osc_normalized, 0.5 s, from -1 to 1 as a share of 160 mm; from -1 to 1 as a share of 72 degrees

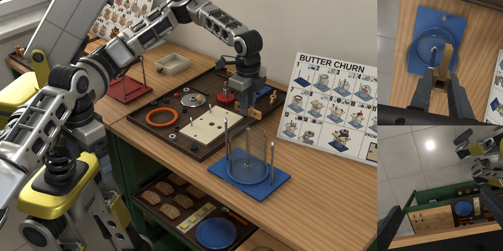R 250 -198 350, 0 0 -100, -91 41 0, 110. L 481 261 239, 0 0 -100, 40 91 0, 21. Base. Camera 756 -806 970, -33 75 -58, 93 35 -7

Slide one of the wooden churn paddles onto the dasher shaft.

[0.000, 0.000, 0.000, 0.000, 0.000, 0.000, -1.00, 0.031, -0.047, -0.015, -0.004, -0.004, -0.018, 0.99, 0.000, 0.000, 0.000]
